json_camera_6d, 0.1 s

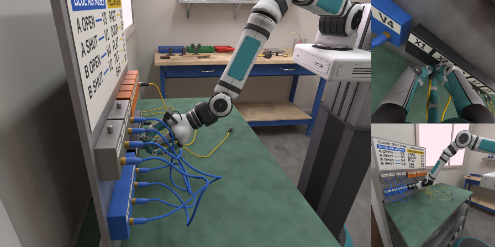R -115 67 746, -87 48 13, 5 -18 98, 9, tips 0 -12 147, 11 -3 146, 6 9 146, -8 12 147, -14 -5 146. Base. Camera 520, 1 -90 -45
{"arm": {"position": [-0.115, 0.067, 0.746], "rotation": [-0.496, -0.858, -0.137, 0.048, -0.185, 0.982], "gripper": 0.009, "thumb": [0.000, -0.012, 0.147], "index": [0.011, -0.003, 0.146], "middle": [0.006, 0.009, 0.146], "ring": [-0.008, 0.012, 0.147], "little": [-0.014, -0.005, 0.146]}, "base": [0.000, 0.000, 0.000]}

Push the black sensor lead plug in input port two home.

{"arm": {"position": [-0.116, 0.067, 0.747], "rotation": [-0.497, -0.857, -0.137, 0.048, -0.185, 0.982], "gripper": 0.013, "thumb": [0.000, 0.009, 0.133], "index": [-0.015, 0.004, 0.126], "middle": [-0.010, -0.015, 0.126], "ring": [0.009, -0.013, 0.126], "little": [0.013, 0.004, 0.127]}, "base": [0.000, 0.000, 0.000]}
